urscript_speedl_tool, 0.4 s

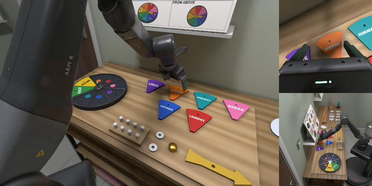R 157 389 581, 31 91 26, 64 0 -77, 110. Base. Camera 444, -3 61 79, 100 5 0

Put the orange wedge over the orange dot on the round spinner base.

speedl(in_tool([0.015, 0.020, 0.014, -0.05, 0.03, 0.08]), a=5)
rq_move(0)
set_base([0.000, 0.000, 0.000])
